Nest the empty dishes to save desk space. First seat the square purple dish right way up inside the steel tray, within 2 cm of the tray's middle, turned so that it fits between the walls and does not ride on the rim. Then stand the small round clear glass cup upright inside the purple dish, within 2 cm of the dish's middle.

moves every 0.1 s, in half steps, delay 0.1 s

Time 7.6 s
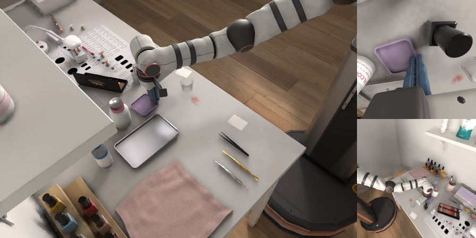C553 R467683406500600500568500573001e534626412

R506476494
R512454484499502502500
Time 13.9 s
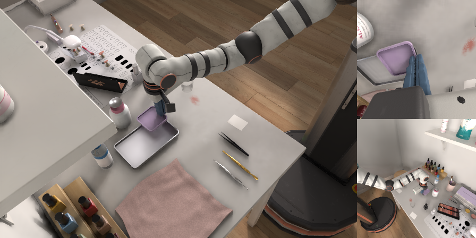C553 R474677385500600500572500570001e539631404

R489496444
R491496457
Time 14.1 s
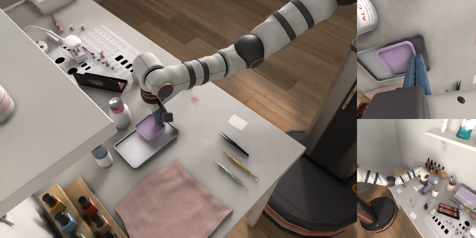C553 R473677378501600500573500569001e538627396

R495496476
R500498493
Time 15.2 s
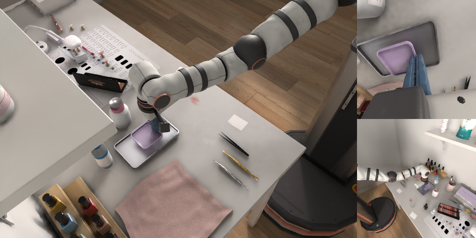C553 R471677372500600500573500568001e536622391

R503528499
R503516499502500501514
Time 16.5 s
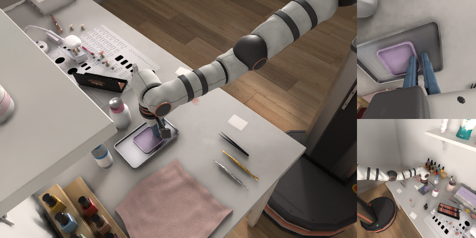C553 R471683372500600500573500568012e536621389

hold
R501472505
R502448515502502501540
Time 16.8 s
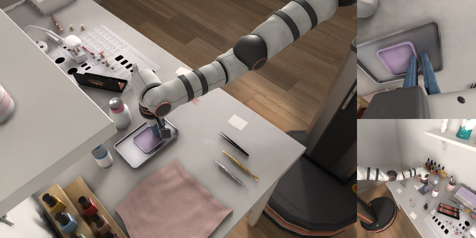C553 R471682372500600500573500568012e536621389

R511448544504508505540
R520460575508512507540
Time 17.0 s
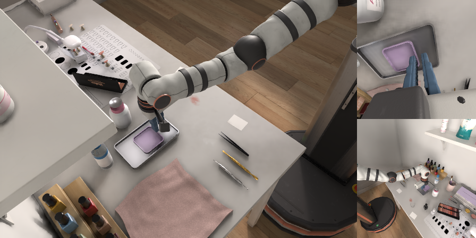C553 R471676374499600501574500567015e537623391

R525474592511516509537
R528486598514518511500
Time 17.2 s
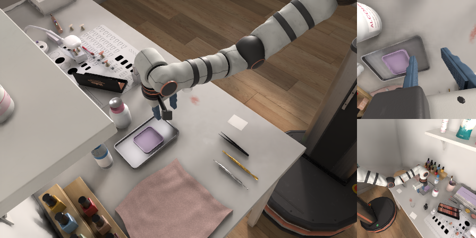C553 R473672384495600505577500563052e539629399

R531492600515518509500
R535492598514516508500
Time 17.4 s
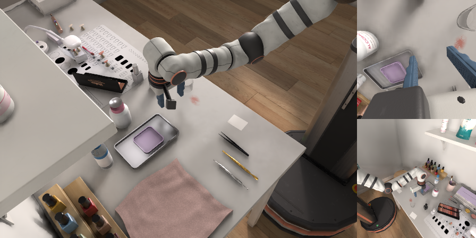C553 R476671394491599511582501558061e541634409

R542494590512514507500
R551496579511514504500
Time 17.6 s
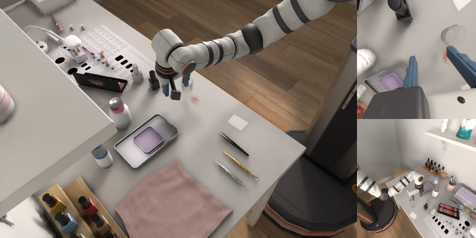C553 R480670405489598516585501553061e544636421

R549498559510510503500
R542498539506506501500
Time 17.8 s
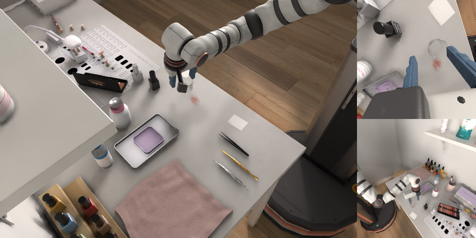C553 R485670413487597521588501548061e547634435

R525500520
hold
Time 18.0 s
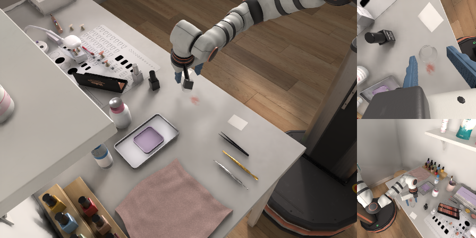C553 R489670417486596523588501547062e548629445

R503500499
hold
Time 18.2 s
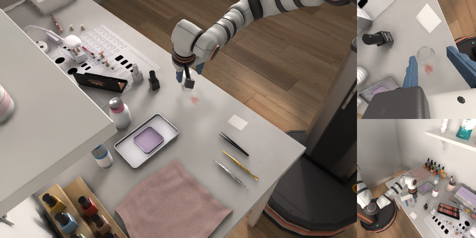C553 R489670417487597523588501547061e548627448

hold
hold
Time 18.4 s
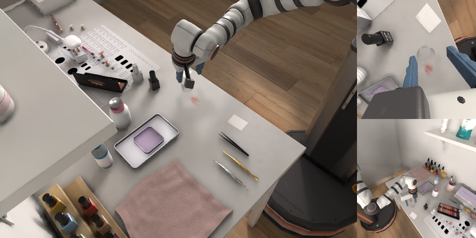C553 R489670417487597523588500547061e548626448

R501498498
hold
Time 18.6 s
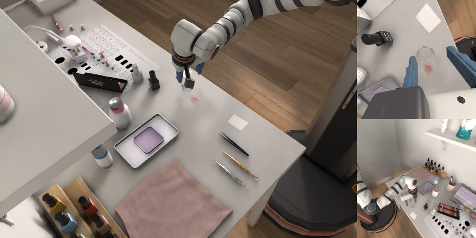C553 R489670417488597523588500547061e548626448

hold
hold
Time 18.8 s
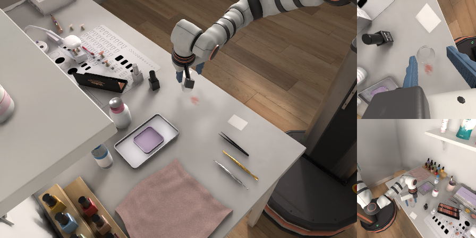C553 R489670417488597523588500547061e548626448

hold
hold
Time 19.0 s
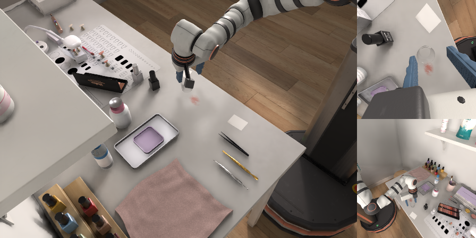C553 R489670417488597523588500547061e548626448

hold
hold
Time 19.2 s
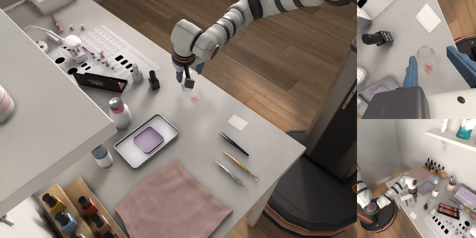C553 R489670417488597523588500547061e548626448

hold
hold
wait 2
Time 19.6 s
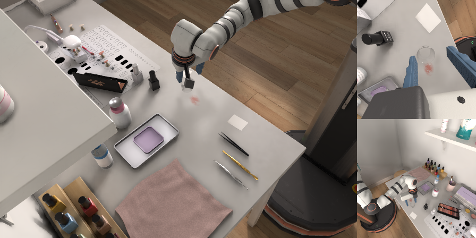C553 R489670417488597523588500547061e548626448

hold
hold
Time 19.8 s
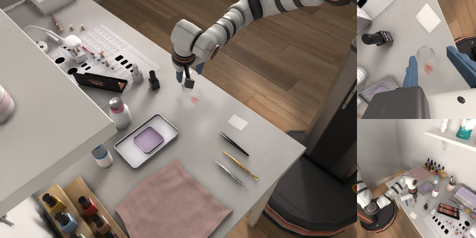C553 R489670417488597523588500547061e548626448

hold
R499528497
R499552497
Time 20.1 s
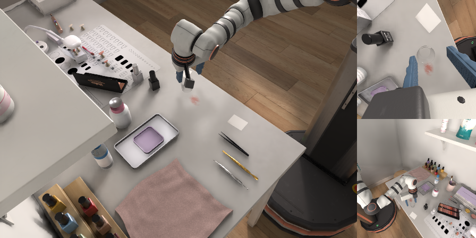C553 R489671417487597523588500547061e548626448

R504546498
R507526500
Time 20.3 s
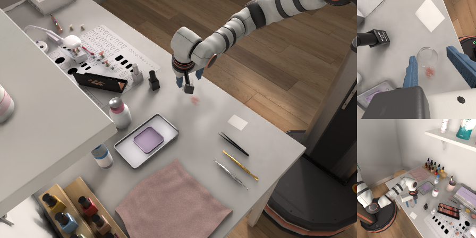C553 R489677416488597523588500547061e550632444

R504512500
hold
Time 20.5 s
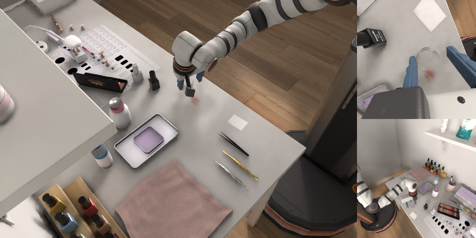C553 R490679417488597523588500547061e552634443

hold
R501498498500500500473
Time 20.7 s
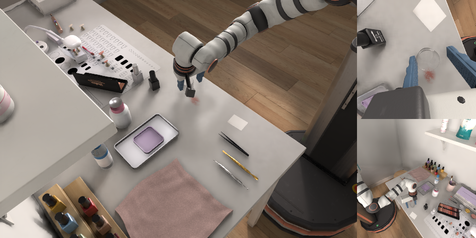C553 R490680417488597523588500547061e552634443

hold
hold
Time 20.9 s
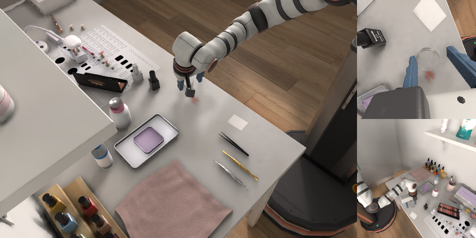C553 R490680416488597523588500547061e552634443

hold
hold
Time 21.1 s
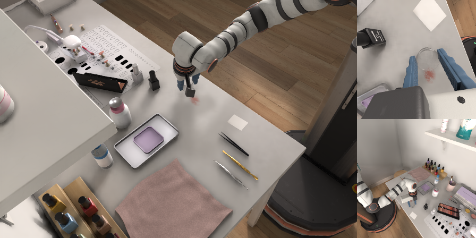C553 R490680416488597523588500547042e552634443

hold
hold
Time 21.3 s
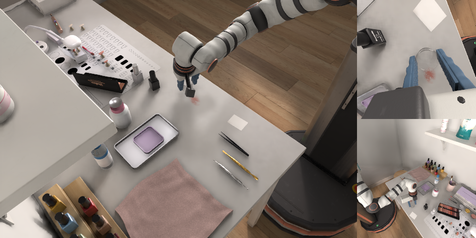C553 R490680416488597523588500547042e552634443

R503500499500500500492
hold
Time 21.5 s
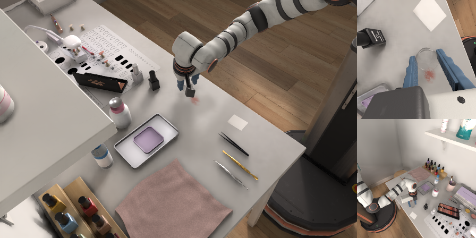C553 R490680416488597523588500547042e552634443

hold
hold
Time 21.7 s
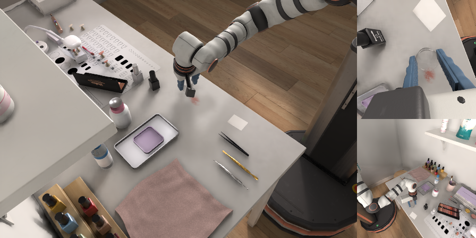C553 R490680417488597523588500547042e552634443

hold
hold
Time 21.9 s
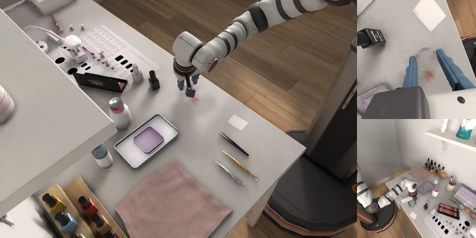C553 R490680417488597523588500547042e552634443

hold
hold
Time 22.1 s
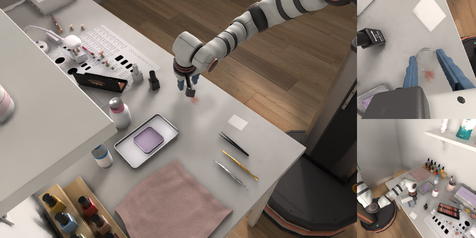C553 R490680417488597523588500547042e552634443

R498500499
hold
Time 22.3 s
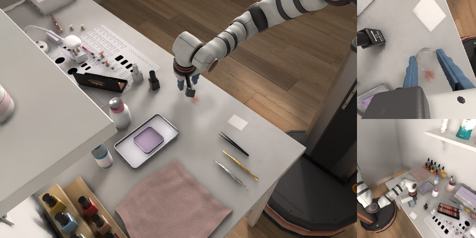C553 R490680417488597523588500547042e552634443

hold
hold
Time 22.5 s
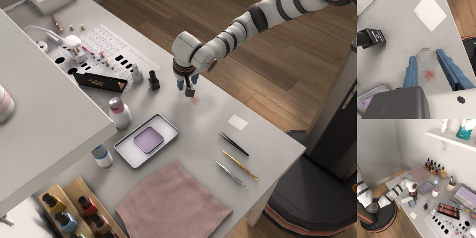C553 R489680417488597523588500547042e552634443

hold
hold
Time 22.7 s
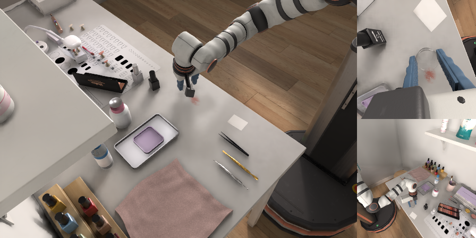C553 R489680417488597523588500547042e552634443

hold
hold
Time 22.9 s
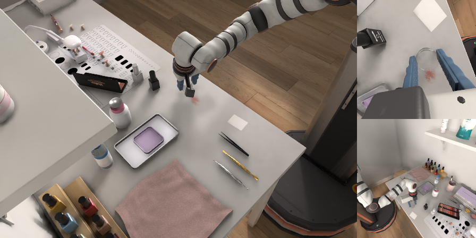C553 R489680417488597523588500547042e552634443

R500476493500496500500
R493456484500492500500
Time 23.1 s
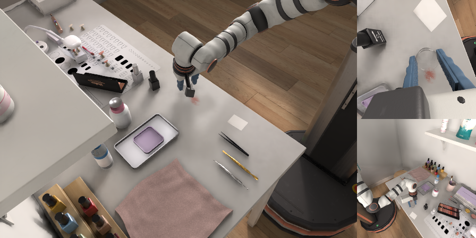C553 R490679416488597522588500547042e552634443

R477464456500476500500
R462484426500458500500
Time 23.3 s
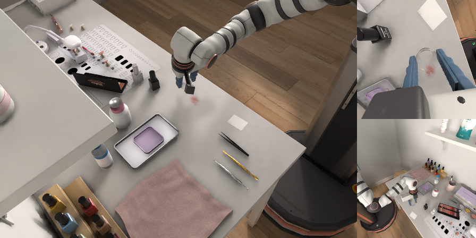C553 R488674414487597522586500552042e550633443

R455498411502448501500
R456504406502442504500
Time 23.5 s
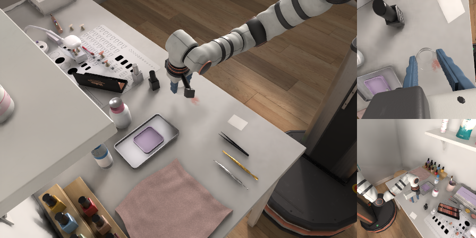C553 R483673405484597518575500566042e549638431

R458504407501440503500
R458502407501442503500
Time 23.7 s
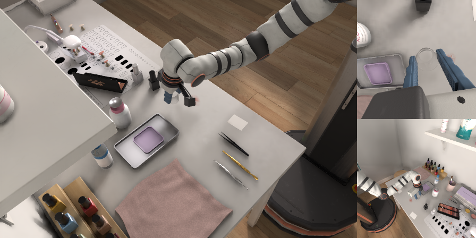C553 R478674395480597515558499582042e548641418

R459502405500444504500
R459500405500448504500
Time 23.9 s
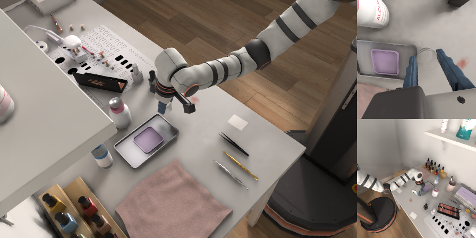C553 R473674385477597510539499592042e546639408

R461498409501456503500
R464496416499464502500
